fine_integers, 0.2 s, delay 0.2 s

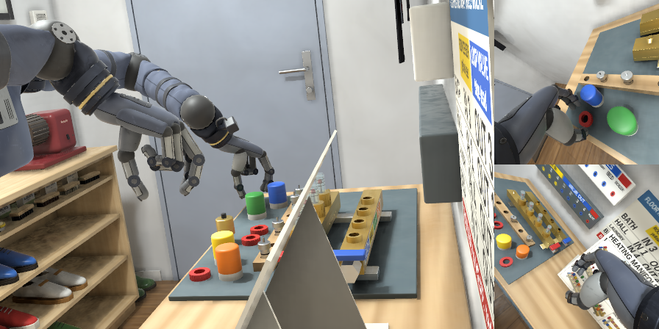R 458 -220 214, 0 1 -100, 98 20 0, 40, tips 15 19 124, 24 74 125, 7 74 125, -10 40 66, -22 39 59. L 495 347 50, -1 0 -100, -77 -64 0, 46, tips 15 -16 124, 24 -77 125, 6 -77 125, -10 -40 66, -22 -39 59. Base. Camera 688 -990 399, -15 97 -21, 98 12 -14
45816,-22034,21388,-19819,-24348,-103,4038,1515,1901,12424,2375,7436,12495,654,7441,12474,-1024,4046,6594,-2176,3895,5942,49511,34748,4998,28436,-13274,-64,4577,1469,-1627,12447,2397,-7706,12533,622,-7701,12546,-1013,-3981,6577,-2166,-3860,5939,0,0,0

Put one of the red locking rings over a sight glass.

45817,-22035,21392,-19819,-24348,-104,4038,1533,1905,12421,2366,7460,12488,655,7419,12438,-1033,4078,6589,-2149,3889,5943,49470,34653,2473,28431,-13277,-61,4561,1476,-1603,12447,2394,-7639,12534,617,-7629,12548,-1020,-3997,6510,-2118,-3908,5861,13,0,-6
